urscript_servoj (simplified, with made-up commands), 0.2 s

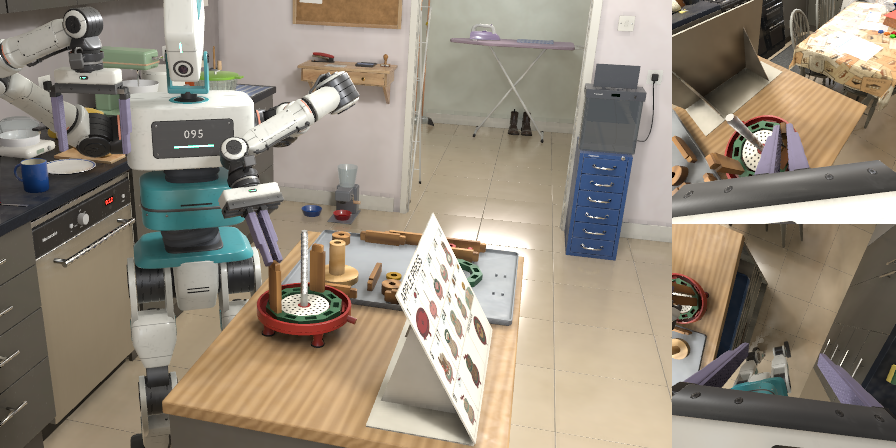R joints 144 45 -103 96 -49 111 -105, 360 -230 1260, 0 0 -100, -34 -94 0, 128. L joints 120 19 -119 106 -113 74 -73, 583 113 1056, 68 19 -71, 27 -96 0, 11. Torso joints 386. Base. Camera 1996 -168 1679, -90 27 -35, 28 96 2
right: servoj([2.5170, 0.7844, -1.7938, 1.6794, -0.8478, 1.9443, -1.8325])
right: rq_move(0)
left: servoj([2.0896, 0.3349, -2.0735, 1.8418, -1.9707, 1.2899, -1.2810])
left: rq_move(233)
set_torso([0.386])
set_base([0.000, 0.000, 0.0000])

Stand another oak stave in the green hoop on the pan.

left: servoj([2.0894, 0.3354, -2.0733, 1.8411, -1.9700, 1.2893, -1.2821])
left: rq_move(203)
